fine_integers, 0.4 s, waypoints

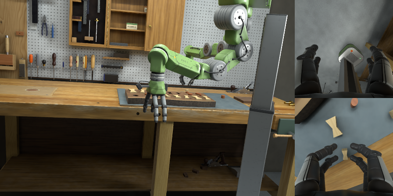R 444 -598 962, -1 1 -100, 100 -7 -1, 32, tips 18 -24 147, 18 24 146, -18 24 147, -18 -24 146. L 311 478 983, 0 0 -100, 65 -76 0, 126, tips 18 74 147, 18 -74 147, -18 -74 147, -18 74 147. Base. Camera -87 1599 1315, 35 -91 -22, -92 -38 8
44423,-59761,96245,-22887,-21343,41,3185,1817,-2389,14684,1842,2397,14613,-1842,2367,14652,-1842,-2391,14617,31064,47850,98308,-29432,-10956,72,12610,1842,7399,14658,1842,-7407,14654,-1842,-7408,14654,-1842,7407,14654,0,0,0

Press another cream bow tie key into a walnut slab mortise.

44373,-64569,94860,-21975,-22448,127,3240,1817,-2410,14691,1842,2384,14595,-1842,2396,14659,-1842,-2419,14624,31047,47801,98318,-29440,-10959,67,12610,1842,7402,14656,1842,-7410,14652,-1842,-7410,14652,-1842,7410,14652,7,11,1
